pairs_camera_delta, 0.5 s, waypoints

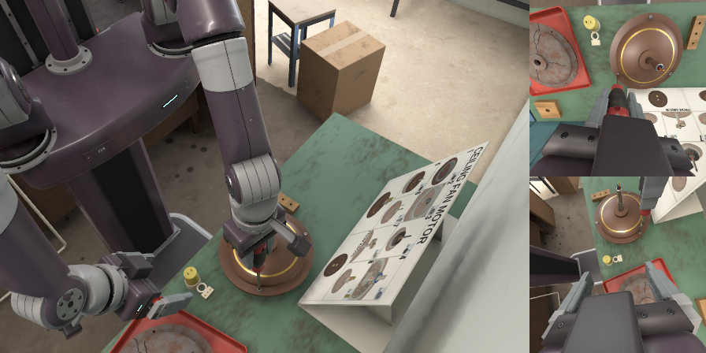R -173 179 691, 39 15 91, 73 54 -41, 94. L -16 138 727, 0 61 79, 77 -51 39, 33. Base. Camera 865, 0 -60 -80

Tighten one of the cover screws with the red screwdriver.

R: position x=+0 y=+0 z=+0 | L: position x=+0 y=-3 z=-5 rotation rx=+0.5 ry=+1.4 rz=+1.4 grip=-10 | base forward=+0 left=+0 turn_left=+0.0
